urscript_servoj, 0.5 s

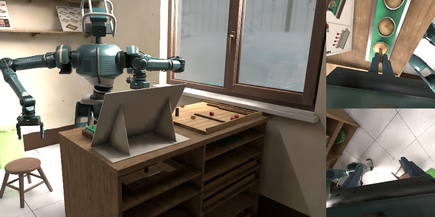R joints 47 83 -90 118 -118 56 -137, 281 -380 683, 0 0 -100, 0 -100 0, 110. L joints 85 55 -83 110 -91 94 1, 431 233 908, 0 -1 -100, -82 -58 0, 11. Torso joints 332. Base. Camera 1866 144 1244, -96 14 -25, 15 99 2
servoj([0.8168, 1.4494, -1.5660, 2.0531, -2.0569, 0.9758, -2.3859]) # right
rq_move(0) # right
servoj([1.4921, 0.9523, -1.4415, 1.9268, -1.5873, 1.6440, 0.0154]) # left
rq_move(230) # left
set_torso([0.332])
set_base([0.000, 0.000, 0.0000])

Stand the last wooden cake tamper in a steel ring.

servoj([1.4724, 0.9504, -1.4508, 1.9244, -1.6071, 1.6239, 0.0139]) # left
rq_move(238) # left
